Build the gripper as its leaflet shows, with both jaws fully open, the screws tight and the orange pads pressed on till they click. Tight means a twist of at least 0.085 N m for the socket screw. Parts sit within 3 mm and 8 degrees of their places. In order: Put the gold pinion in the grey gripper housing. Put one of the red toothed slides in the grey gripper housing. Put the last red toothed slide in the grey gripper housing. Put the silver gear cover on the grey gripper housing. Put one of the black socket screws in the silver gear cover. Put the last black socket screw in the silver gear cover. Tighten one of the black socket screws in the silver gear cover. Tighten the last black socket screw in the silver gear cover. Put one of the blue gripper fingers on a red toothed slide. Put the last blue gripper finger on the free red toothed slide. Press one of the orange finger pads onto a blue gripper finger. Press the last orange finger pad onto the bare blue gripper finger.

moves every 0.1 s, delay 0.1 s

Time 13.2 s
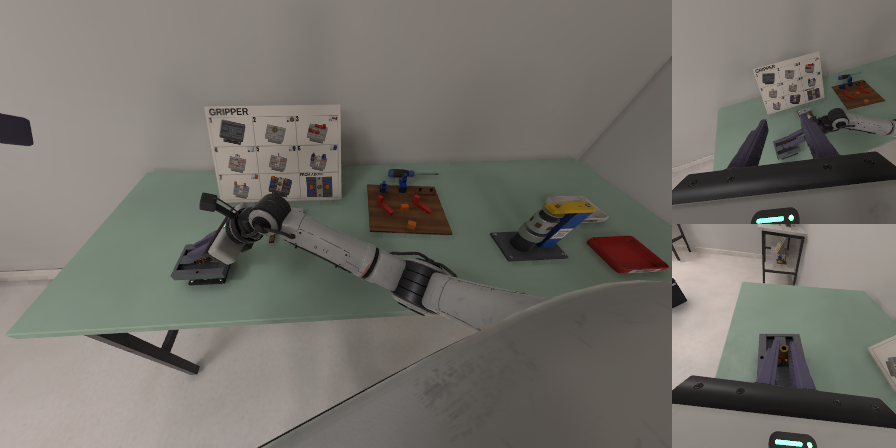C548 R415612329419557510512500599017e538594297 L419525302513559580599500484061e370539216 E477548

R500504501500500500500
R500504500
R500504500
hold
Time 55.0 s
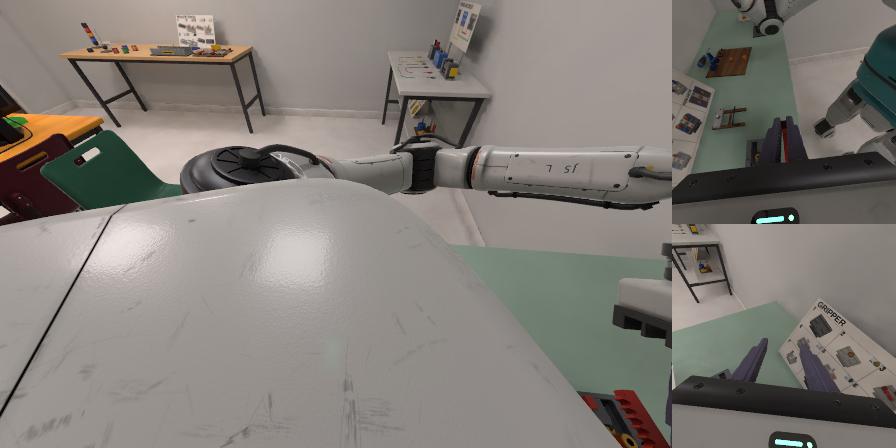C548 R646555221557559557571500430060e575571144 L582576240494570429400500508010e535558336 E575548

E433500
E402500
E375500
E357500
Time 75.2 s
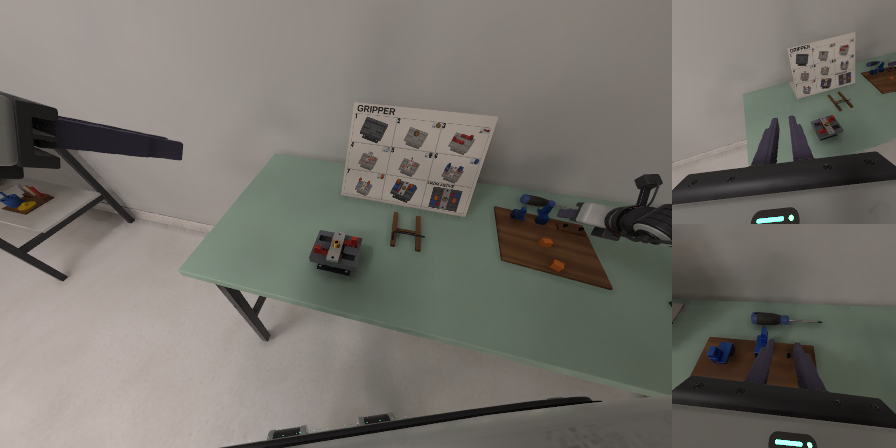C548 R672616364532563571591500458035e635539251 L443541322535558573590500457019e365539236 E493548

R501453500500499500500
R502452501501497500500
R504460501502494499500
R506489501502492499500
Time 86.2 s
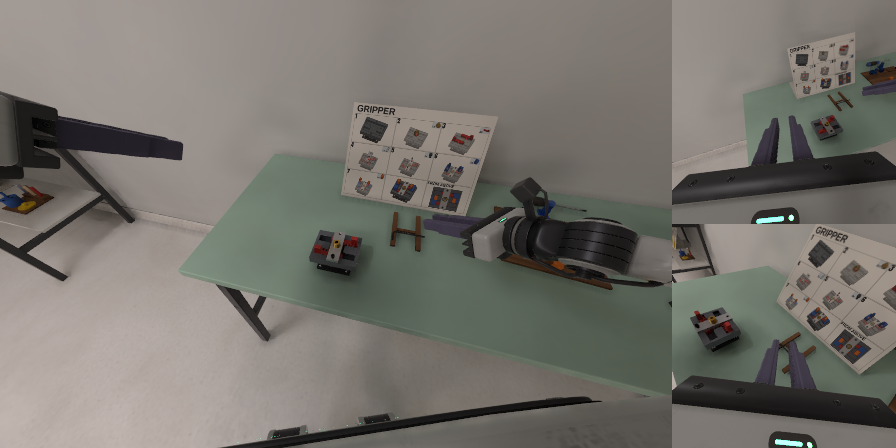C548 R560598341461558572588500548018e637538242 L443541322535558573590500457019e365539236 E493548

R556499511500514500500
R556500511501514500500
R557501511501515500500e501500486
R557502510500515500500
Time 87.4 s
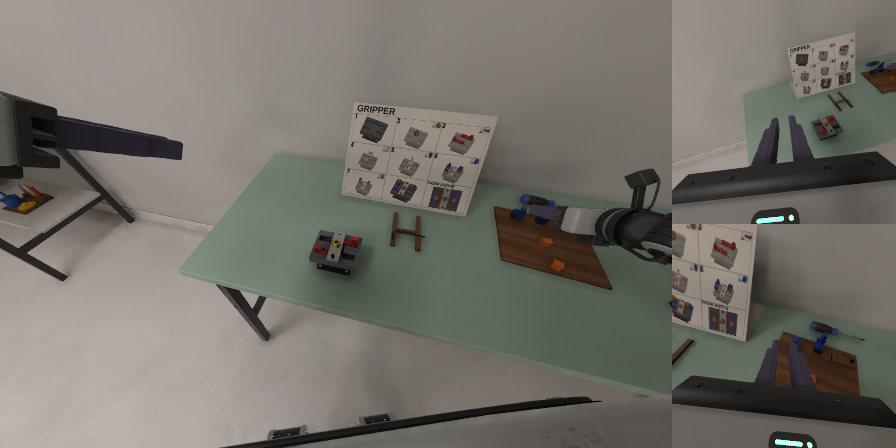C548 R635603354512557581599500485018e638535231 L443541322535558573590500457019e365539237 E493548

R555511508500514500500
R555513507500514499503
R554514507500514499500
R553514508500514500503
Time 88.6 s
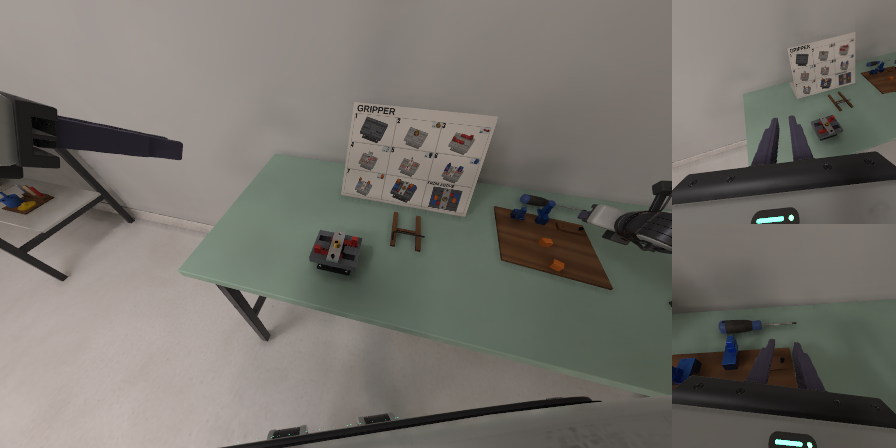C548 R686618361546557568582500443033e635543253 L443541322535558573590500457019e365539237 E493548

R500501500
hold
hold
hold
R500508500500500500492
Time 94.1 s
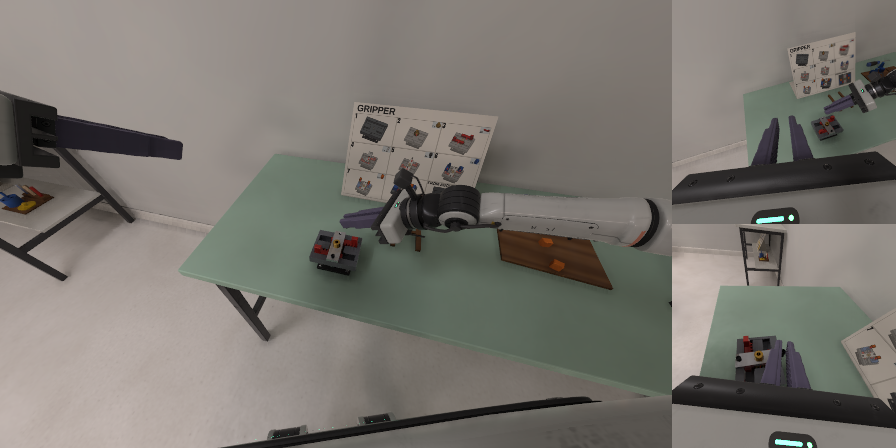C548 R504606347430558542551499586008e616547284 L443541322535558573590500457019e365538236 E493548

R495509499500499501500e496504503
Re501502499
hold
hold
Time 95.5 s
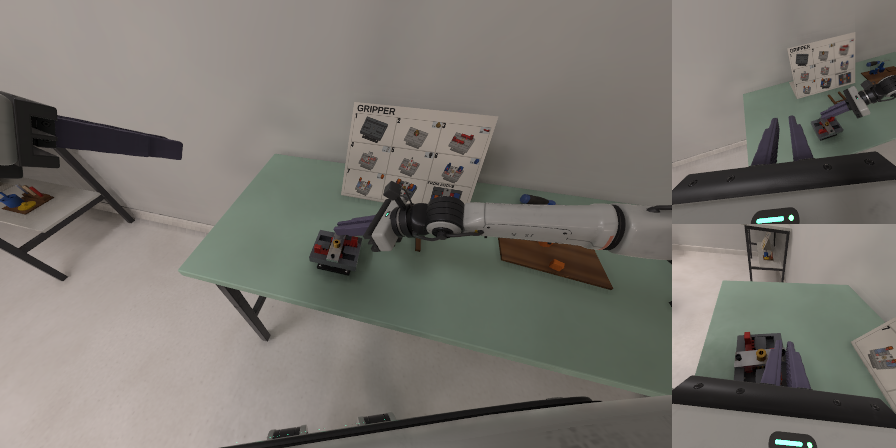C548 R502613347430558541550499587008e613550287 L443541322535558573590500457019e365538236 E493548

hold
hold
hold
R501500501500500500515
R501500501499500500509
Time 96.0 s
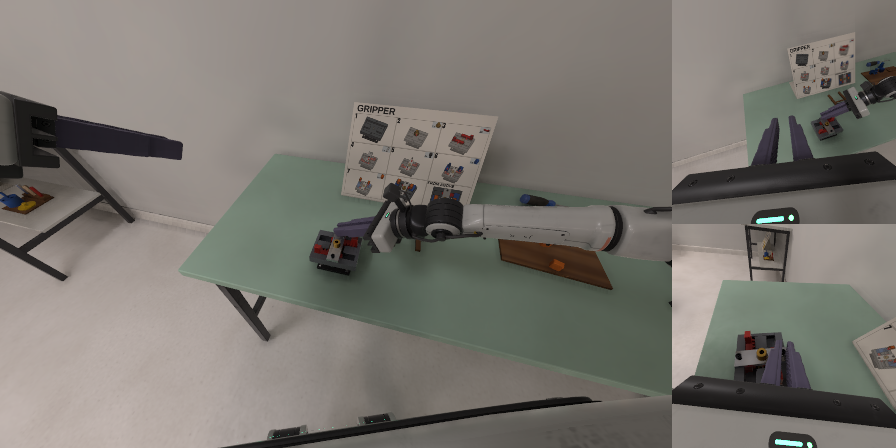C548 R502613347429558541550500587008e613551287 L443541322535558573590500457019e365538236 E493548

hold
hold
hold
hold
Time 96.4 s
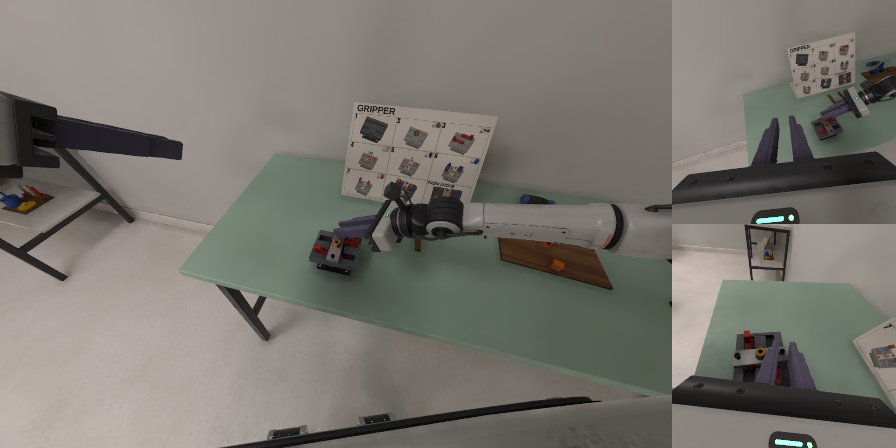C548 R502613347429558540550500587017e613550287 L443541322535558573590500457019e365538236 E493548

R499500499
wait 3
R500489500499500497500
R500479500497500494500
R499479501494500490500
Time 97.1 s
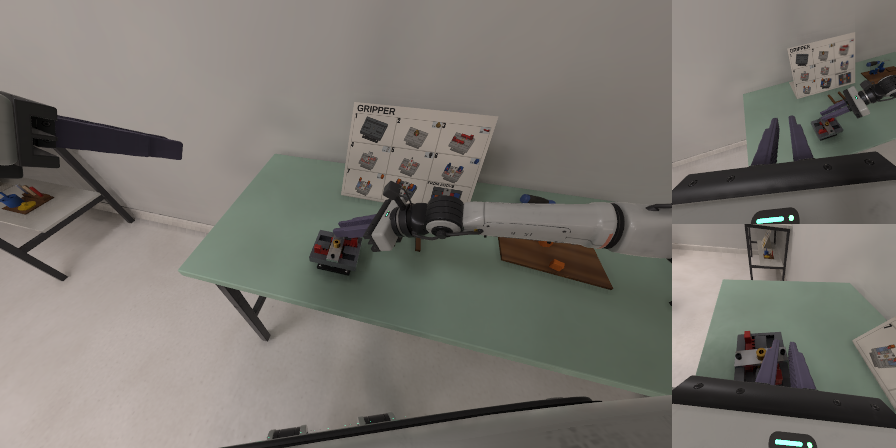C548 R502612347430560540550500587017e612549287 L443541322535558573590500457019e365538236 E493548

R499486500492500486500
R500491500491500484500
R501494500491500484500e476476518 Le500500501
R501496499491500484500e474479517
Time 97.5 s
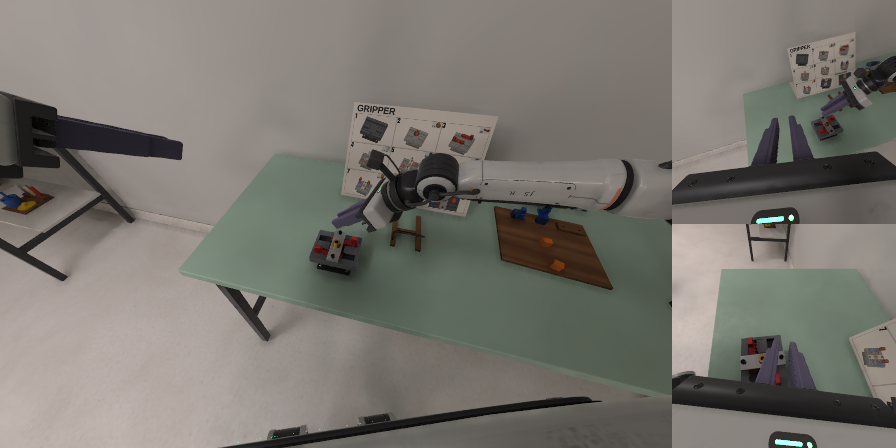C548 R502605347443576532550500587017e606538294 L443541322535558573590500457019e365538236 E493548

R501498499491500484500e471482516 Le501502501
R501501500491500485500
R502504500491500485500
R502505499492500484500
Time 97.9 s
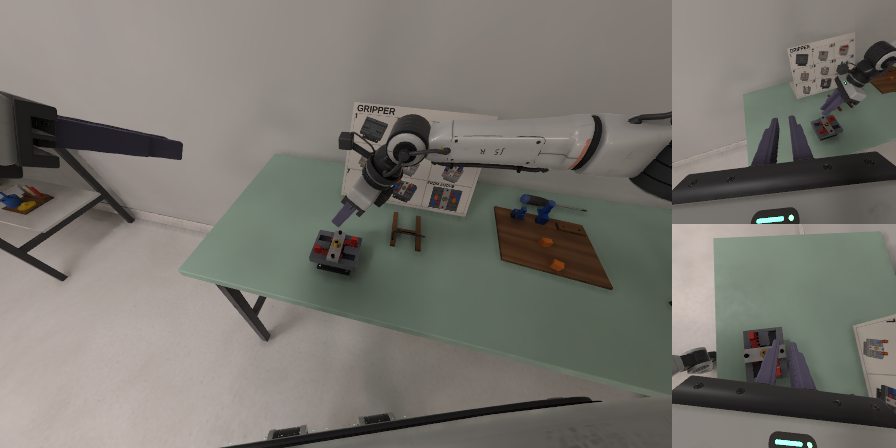C548 R502604347463591520550501587017e594530301 L443541322535558573590500457019e365539236 E493548

R501507499492500484500
R501510499491500484500
R502511499492500485500
R501511499494500488500
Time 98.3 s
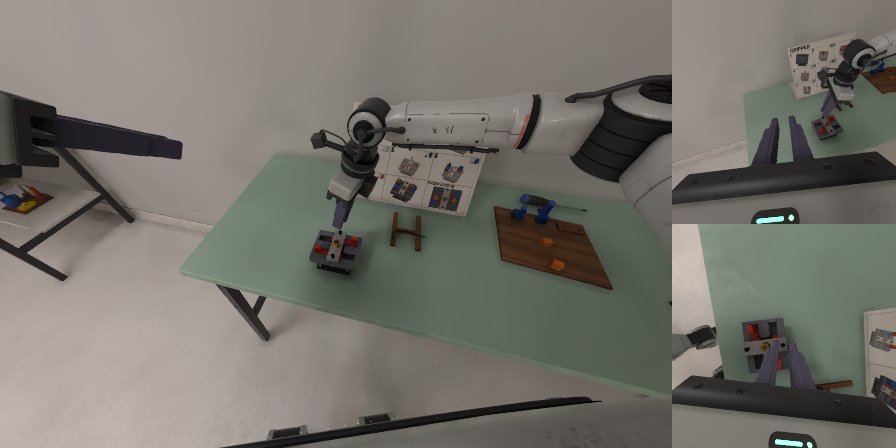C548 R503607347486599507550501587017e578528307 L443540322535558573590500457019e365538236 E493548

R501510499495500491500
R501506500497500495500
hold
hold
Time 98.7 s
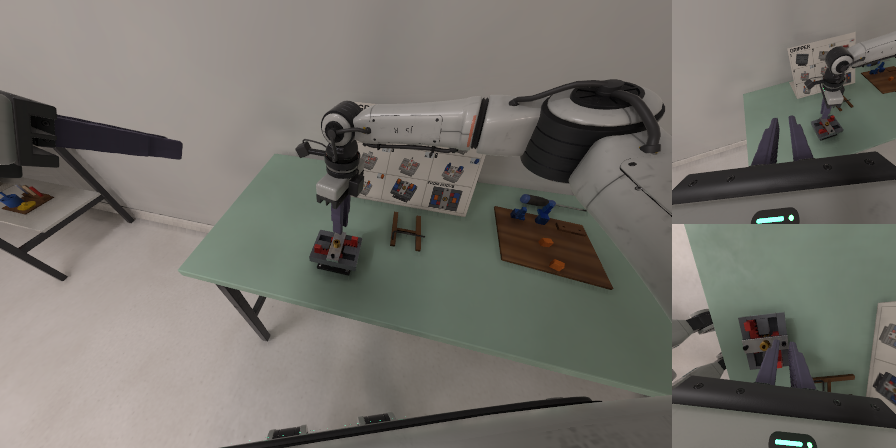C548 R503611346500600499550501587017e567529308 L443541322535558573590500457019e365538236 E493548

hold
hold
R500506500
R500511500501500500500
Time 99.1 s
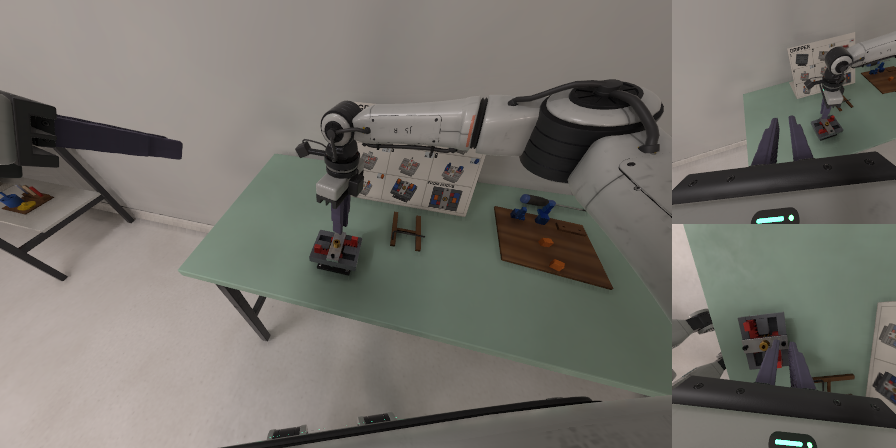C548 R503611346500600499550501587017e566529308 L443541322535558573590500457019e365538236 E493548

R499512500
R499511500501496500500
R500507500500477500500
R500502500500458500500
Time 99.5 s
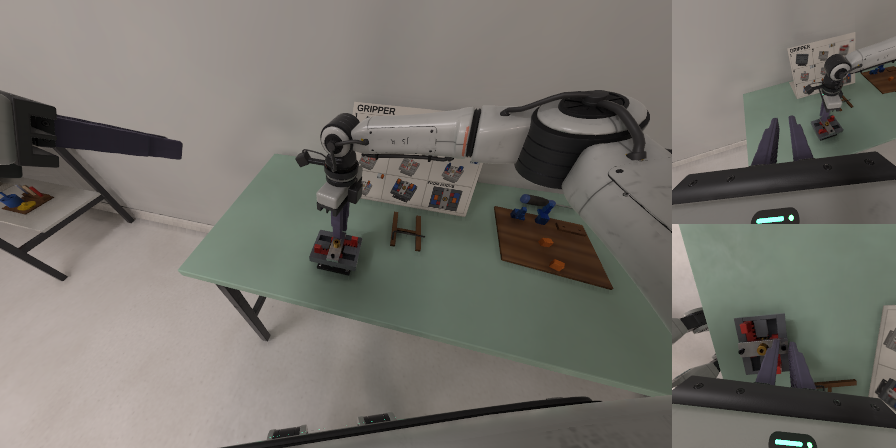C548 R503616346500600500543500590017e566532309 L443541322535558573590500457019e365538236 E493548

R500500501500449500500
R500500500500447500500
R500500500500447500500e500499500
R500500500500447500500
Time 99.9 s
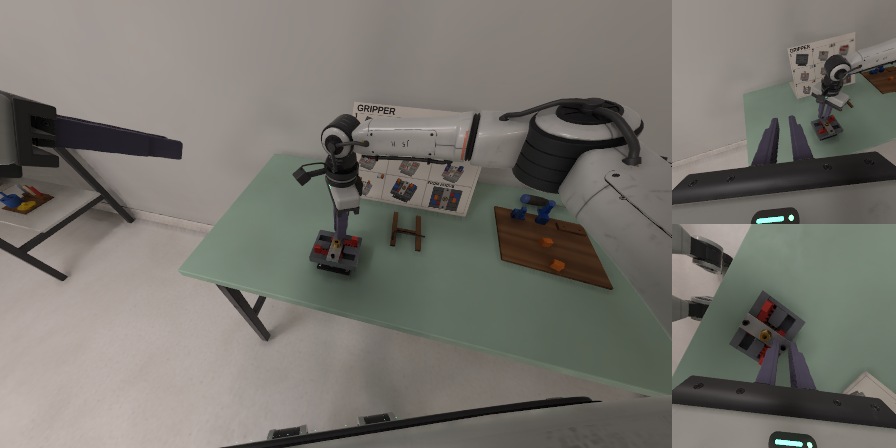C548 R503616346500600500468500595017e567533309 L443541322535558573590500457019e365539236 E493548

R500499500500447500500
R500500499500447500500
R500500500500447500500
R500500500500447500500
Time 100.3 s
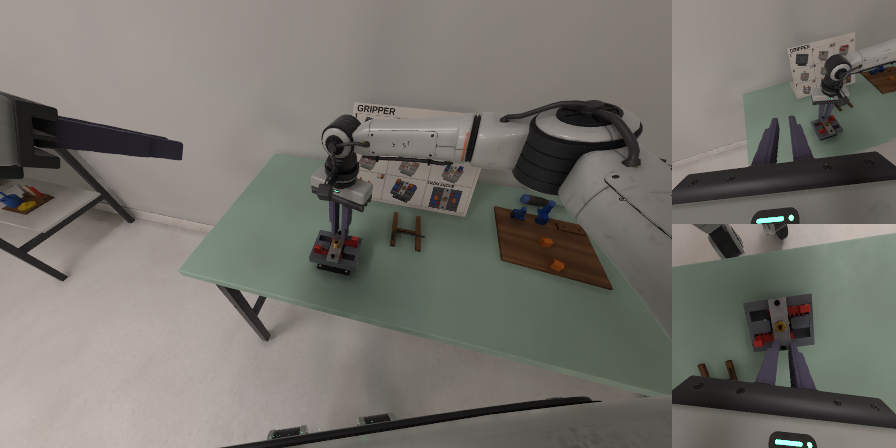C548 R503616346499600500409499542017e567534309 L443541322535558573590500457019e365539236 E493548

R500500500500447500500
R500500500500447500500
R500500500500447500500
R500500500500451500500
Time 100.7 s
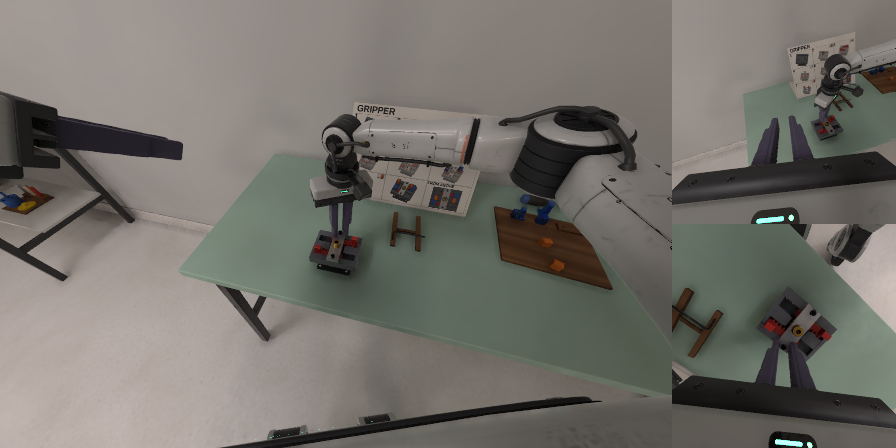C548 R503616346499600499407499463017e567536309 L443541322535558573590500457019e365539236 E493548

R500500500501469500500
hold
hold
R500500501500500500490
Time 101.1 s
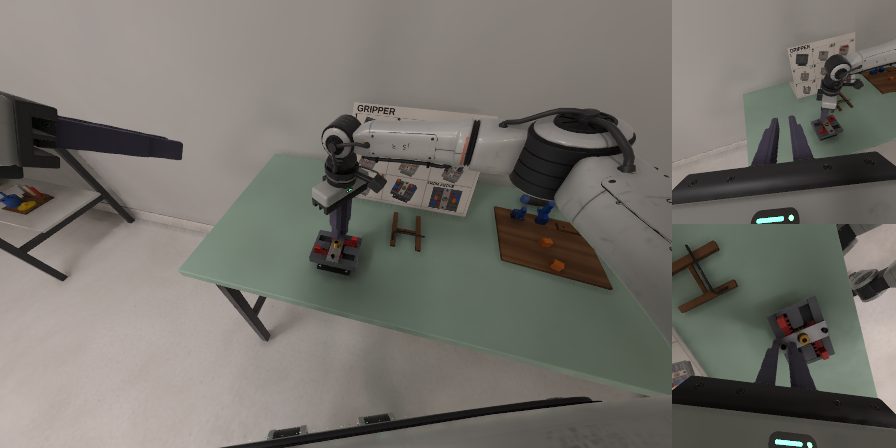C548 R503616346499600500428499431017e567536309 L443541322535558573590500457019e365539236 E493548

hold
hold
hold
hold
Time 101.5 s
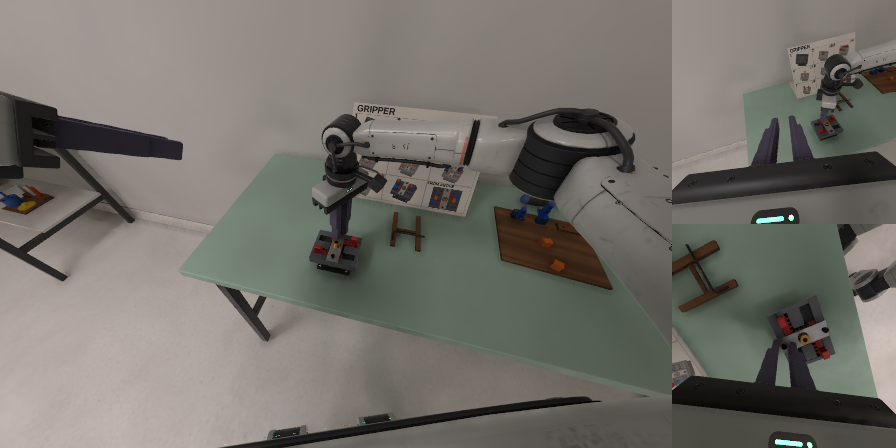C548 R503616346499600500428499431011e567536309 L443541322535558573590500457019e365539236 E493548

hold
R500500500500504499500
R500500500500522500497
R500500500500542500500e499496500
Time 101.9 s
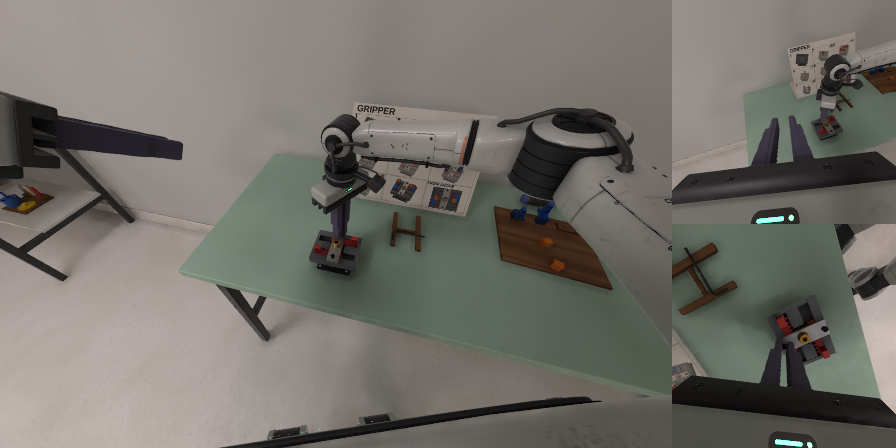C548 R503616346500600500423500436009e567536309 L443541322535558573590500457019e365539236 E493548

R500500500500551500500
R500500499500552500500
R500500499500552500500
R499500499500552501500
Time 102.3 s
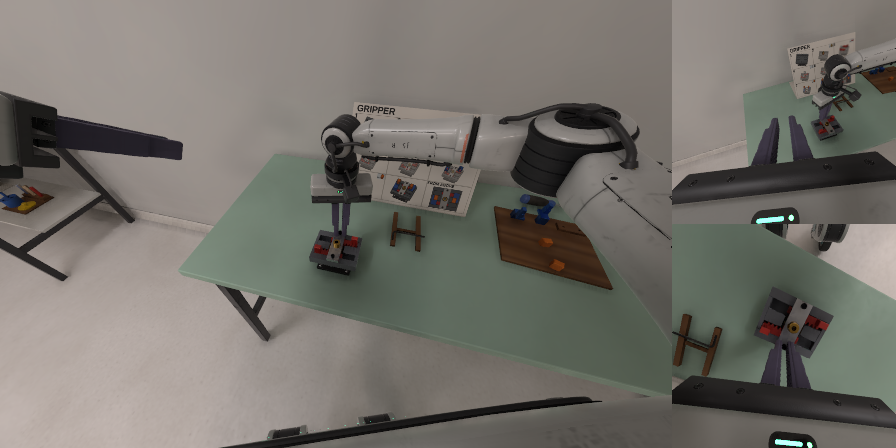C548 R503616346500600500400500507009e567535309 L443541322535558573590500457019e365539236 E493548

R499500499500552501500
R499500499499552501500e499495500
R499500500499552500500
R498500500500552500500
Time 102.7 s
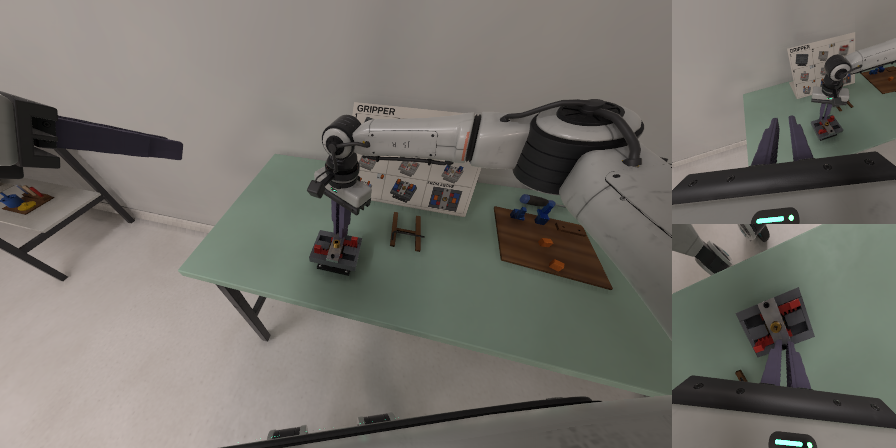C548 R503616346500600500436500577009e567534309 L443541322535558573590500457019e365539236 E493548

R498500500501552501500
R498500500501552501500
R498500501500552501500
R498500501500552501500
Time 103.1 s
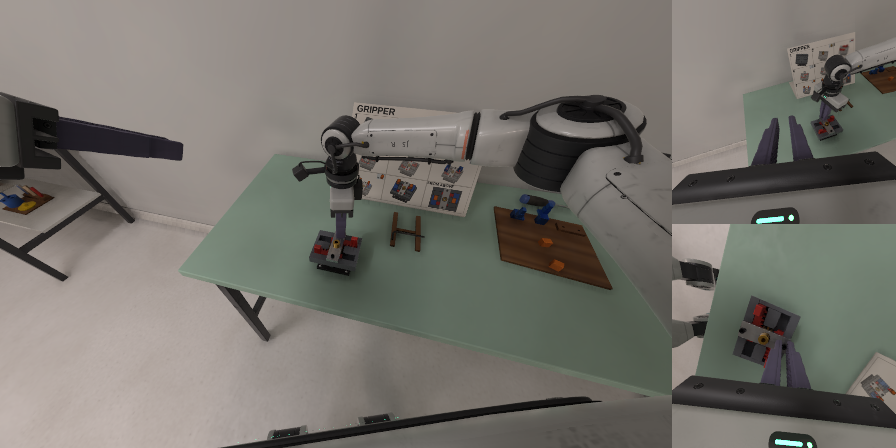C548 R504616346501600500510500599009e566533309 L443541322535558573590500457019e365539236 E493548

R498500501500552500500
R498500501501552500500
R498500502501553501500e498494500
R498500502501553501500
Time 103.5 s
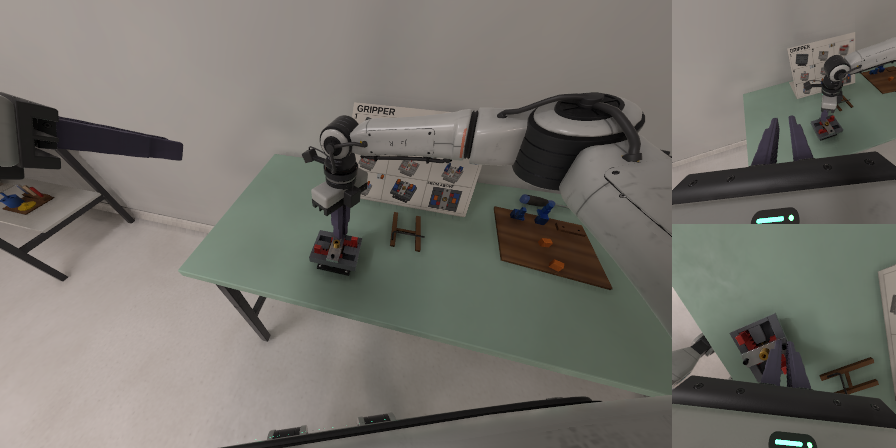C548 R503616346501600500578499562009e566532309 L443541322535558573590500457019e365539236 E493548

R499500502501552500500
R499500502501552500500
R499499502501552501500
R499499502501552501500
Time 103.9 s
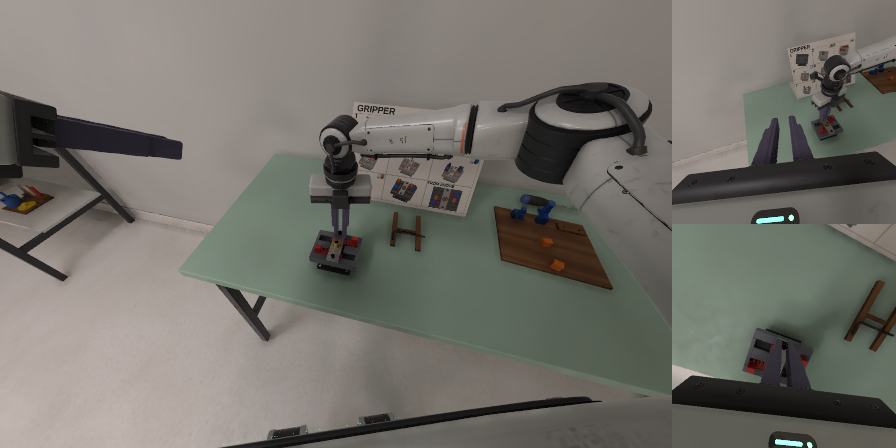C548 R503616346501600499599499487009e565530309 L443541322535558573590500457019e365539236 E493548

R500499502500552500500
R500499502500552500500
R500499502501552500500e498491499
R500499502501553500500
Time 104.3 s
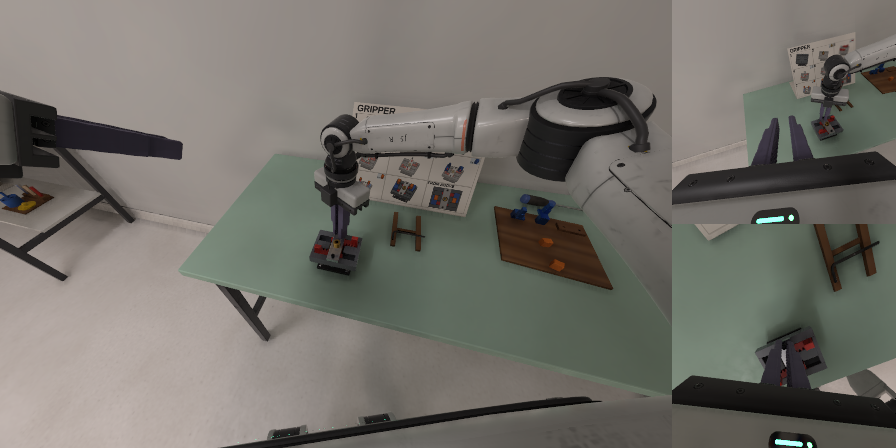C548 R503616346500600499560499420009e565529308 L443541322535558573590500457019e365539236 E493548

R500499501500553499500
R501499501500548500500
R501499501500530500500
hold
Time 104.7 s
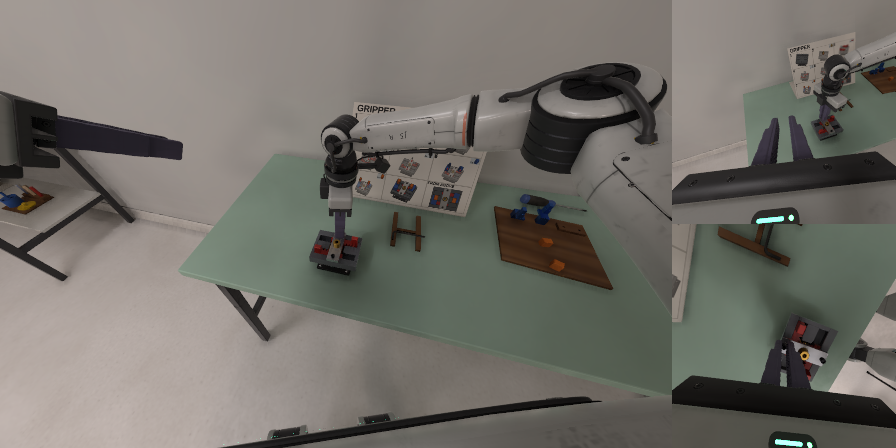C548 R503616346499600499491499400009e564526308 L443541322535558573590500457019e365539236 E493548

hold
hold
R501499501501500500507
hold
hold
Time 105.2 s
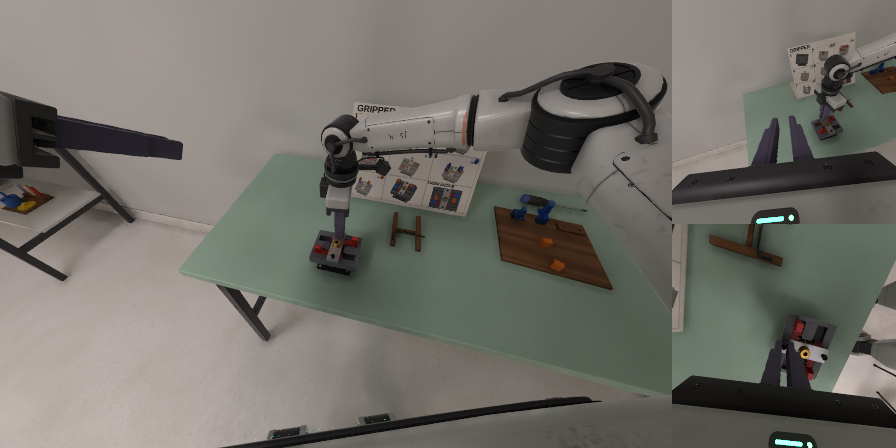C548 R503616346499600499487499401009e564526308 L443541322535558573590500457019e365539236 E493548

hold
hold
hold
R499501499500488500500
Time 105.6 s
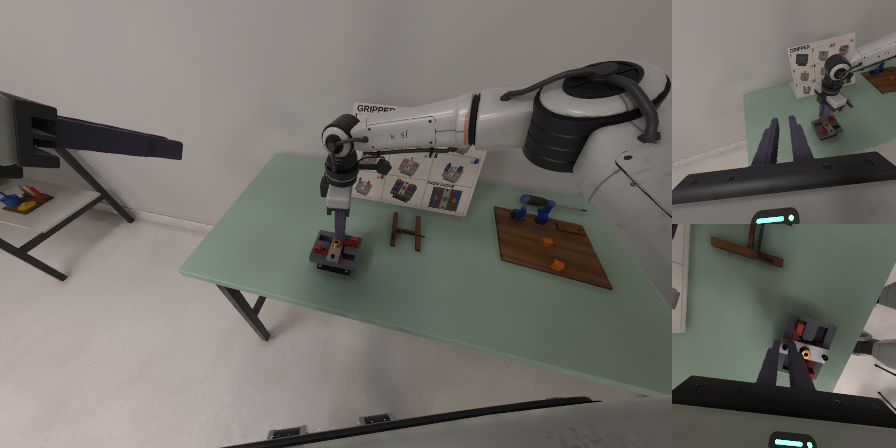C548 R503616347500600500487500401016e564525308 L443541322535558573590500457019e365539236 E493548

R499500499500467499500
R500500500500453499500
R500501500500448500500
R501501500500448500500
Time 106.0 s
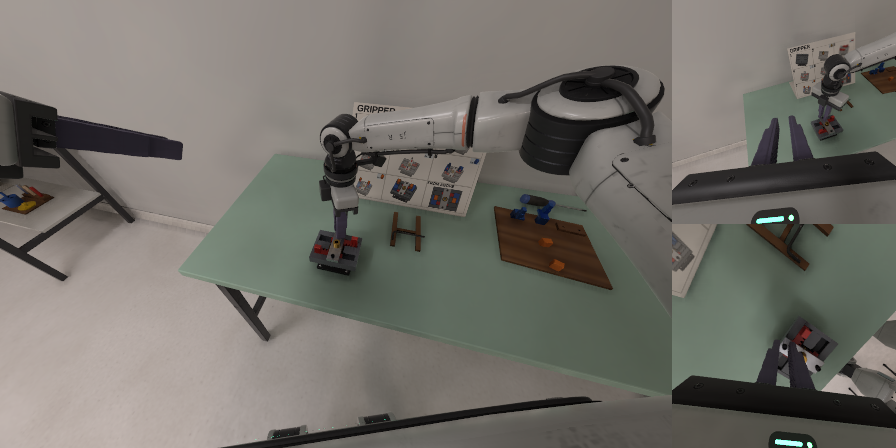C548 R503616346500600500529500404016e564527308 L443541322535558573590500457019e365539236 E493548

R500500500500448500500
R499500500500448500500
R500500500500448500500
R500500500500448500500
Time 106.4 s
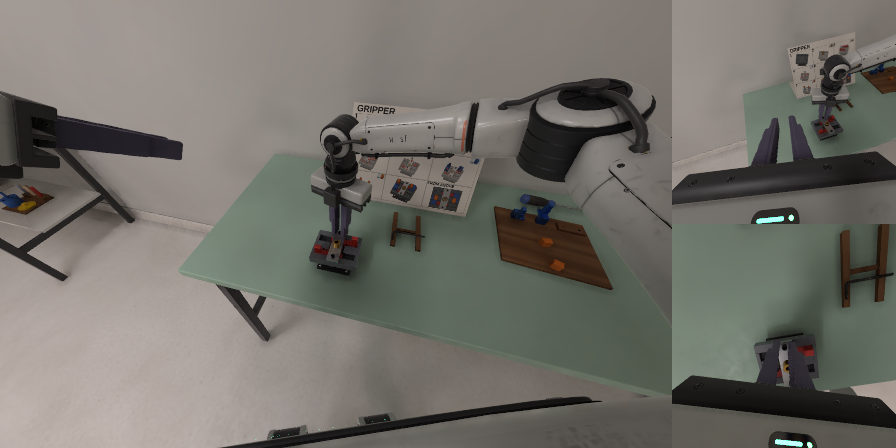C548 R503616346500600500589500454016e565529309 L443541322535558573590500457019e365539236 E493548

R501500500500449500500
R500500500500449500500
R500500500500448500500
R500500500500448500500e500499500
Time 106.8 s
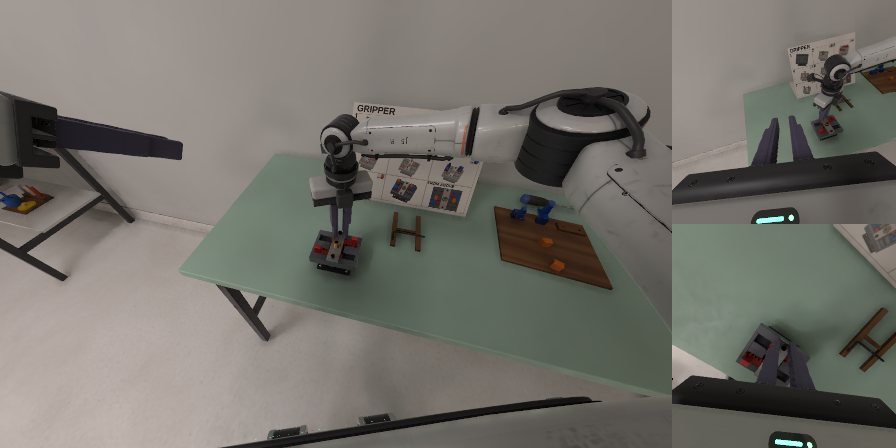C548 R503616346500600500595500531016e566531309 L443541322535558573590500457019e365539236 E493548

R500500500500448500500
R499500500500448500500
R500500500500448500500
R500500500500448500500
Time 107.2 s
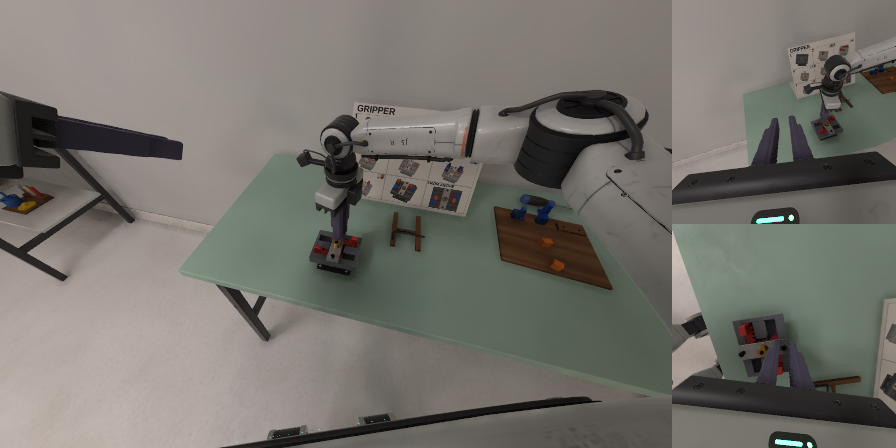C548 R503616346500600500544500590016e566532309 L443541322535558573590500457019e365539236 E493548

R500500500500448500500
R500500500500449500500
R500500500500449500500
R500500500500448500500
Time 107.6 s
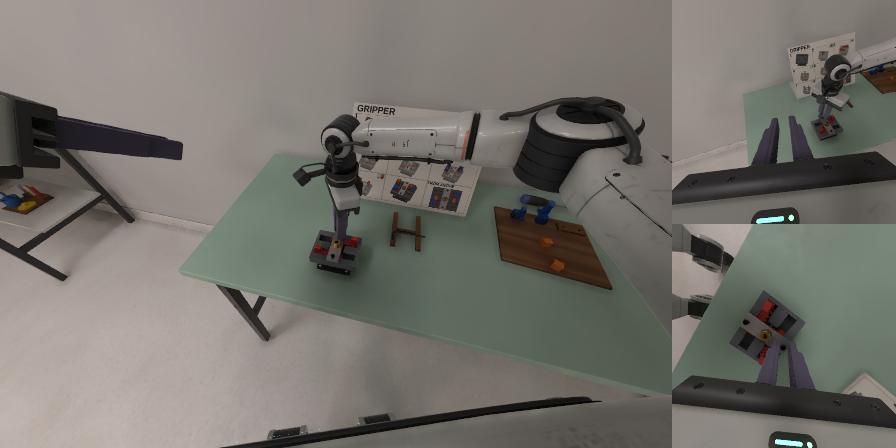C548 R503616346500600501467499594016e567533309 L443541322535558573590500457019e365539236 E493548

R500500500500448500500
R500500500500448500500
R500500500500448500500
R500500500500448500500
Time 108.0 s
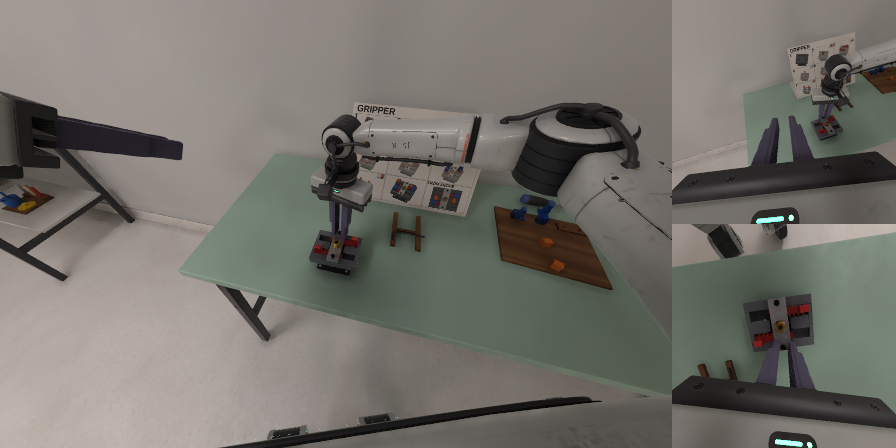C548 R503616346499600500409499542016e567535309 L443541322535558573590500457019e365539236 E493548

R500500500500448499500e500499499
R500500500500449499500
R500500500500448500500
R500501500500460500500
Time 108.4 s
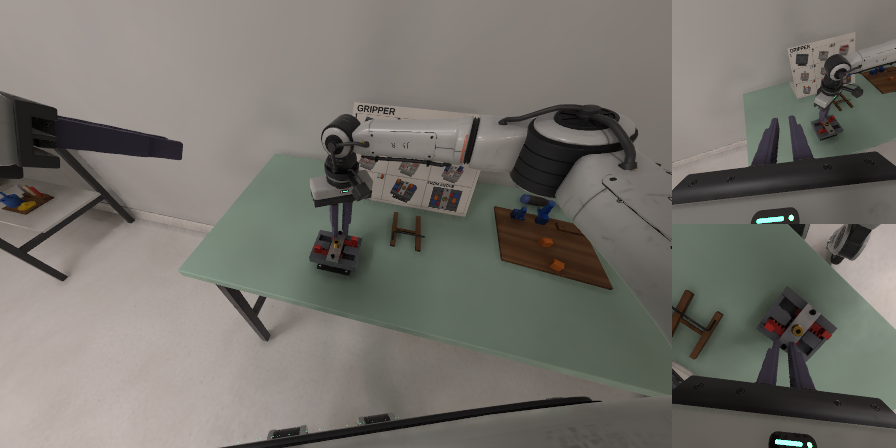C548 R503616346500600500406500465016e567535309 L443541322535558573590500457019e365539236 E493548

R500500500500481500500
hold
hold
R500500500500501500491
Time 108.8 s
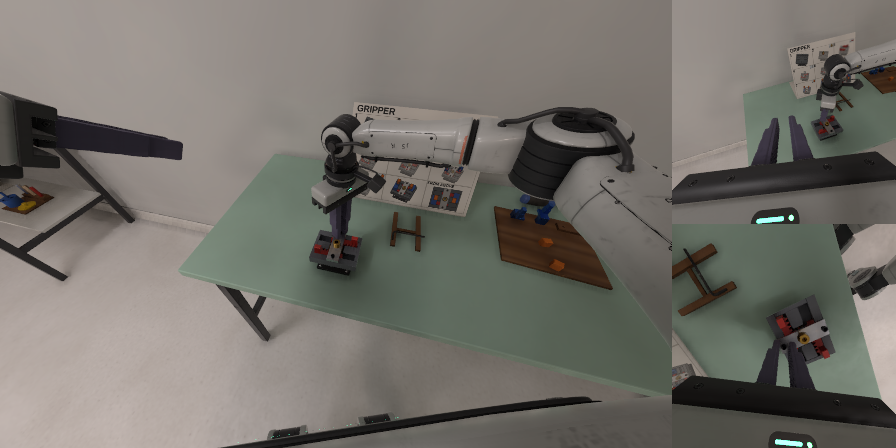C548 R503616346500600499425499433016e567536309 L443541322535558573590500457019e365539236 E493548

hold
hold
hold
hold
